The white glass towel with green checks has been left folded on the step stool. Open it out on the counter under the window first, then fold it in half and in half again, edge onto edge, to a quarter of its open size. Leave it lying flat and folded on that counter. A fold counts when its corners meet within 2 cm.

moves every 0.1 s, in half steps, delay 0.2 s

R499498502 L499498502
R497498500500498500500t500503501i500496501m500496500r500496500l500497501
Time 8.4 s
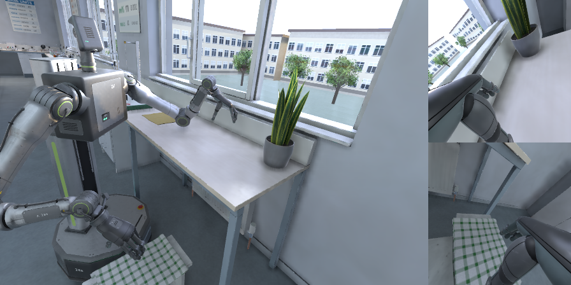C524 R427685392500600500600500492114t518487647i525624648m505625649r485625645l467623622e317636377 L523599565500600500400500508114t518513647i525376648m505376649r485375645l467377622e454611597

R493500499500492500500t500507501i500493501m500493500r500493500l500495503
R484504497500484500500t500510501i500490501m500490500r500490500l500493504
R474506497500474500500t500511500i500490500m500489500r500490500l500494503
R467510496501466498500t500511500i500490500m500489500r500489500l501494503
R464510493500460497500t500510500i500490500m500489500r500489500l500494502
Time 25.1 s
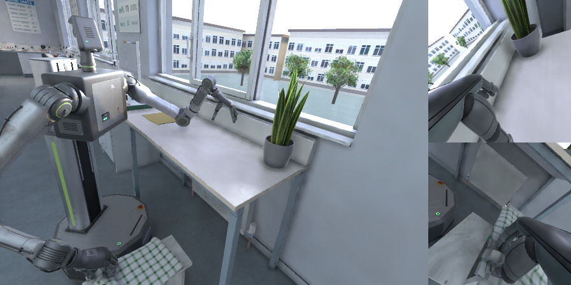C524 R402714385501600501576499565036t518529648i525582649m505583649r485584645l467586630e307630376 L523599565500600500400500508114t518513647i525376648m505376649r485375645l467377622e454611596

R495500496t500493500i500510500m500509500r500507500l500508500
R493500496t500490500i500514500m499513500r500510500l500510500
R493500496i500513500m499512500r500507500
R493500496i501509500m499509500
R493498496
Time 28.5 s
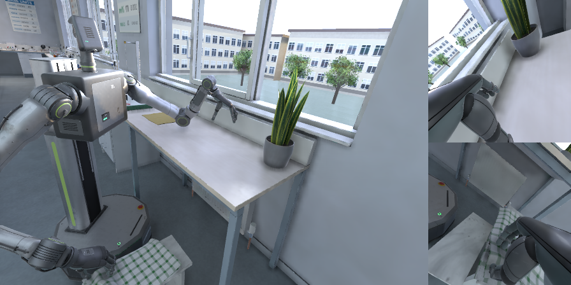C524 R400711383501600501576499565042t518527647i525586649m505587649r485587645l467590630e305627373 L523599565500600500400500508114t518513647i525376648m505376649r485375645l467377622e454611596

R557496553t501511497i500494498m500497499r500495500l500494500
R554502550501496498500t500499500i500498500m500498500r500498500l500499500
R545508543t500501501m500496500r500498500l500498500
R528514529t499498502i500499501m500497501r500499500l500499500
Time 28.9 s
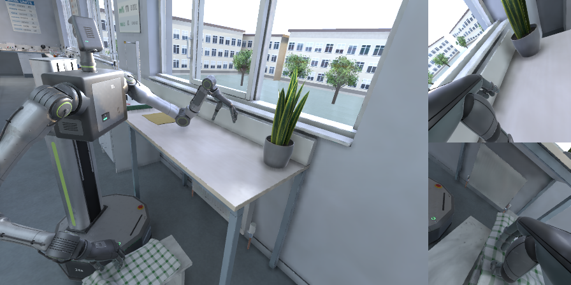C524 R409710392502600501575498566026t518535646i525578648m505581648r485578645l467581630e310632376 L523599565500600500400500508114t518513647i525376648m505376649r485375645l467377622e454611596

R513518516500498500500t500500501i500499500m499500500
R503514505t501517496i500491498m500495499
Rt500501500i500499500m500499500
Rt501510497i500496499m500497499r500497500l500497500
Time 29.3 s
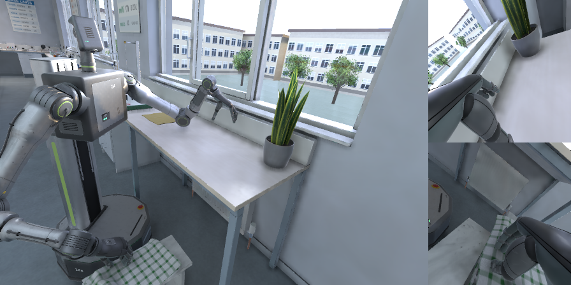C524 R414713396501600501574498567025t518534648i525576649m505577649r485577645l467580630e315639382 L523599565500600500400500508114t518513647i525376648m505376649r485375645l467377622e454611596

Rt499493502i500504501m500501501r501500500l500499500
Rr500501500
Rl500501500
hold
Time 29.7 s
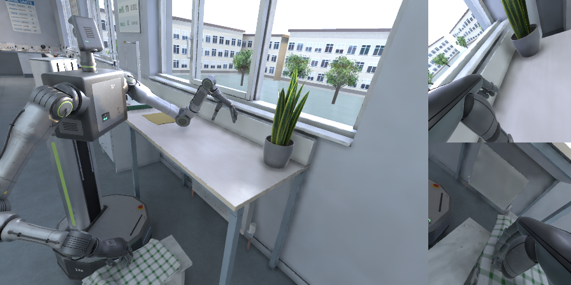C524 R414714396502600501574498568016t518540647i525574649m505575649r485576645l467578630e316640382 L523599565500600500400500508114t518513647i525376648m505376649r485375645l467377622e454611596

hold
R499500502
hold
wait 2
R500500500
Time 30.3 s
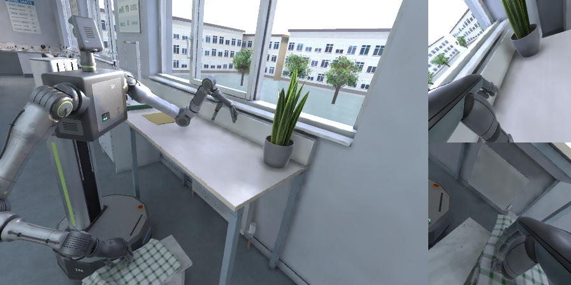C524 R414714396502600501574498568022t517536648i525576649m505576649r485577645l467579630e316640382 L523599565500600500400500508114t518513647i525376648m505375649r485375645l467377622e454611596

hold
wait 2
R499500502
hold
hold
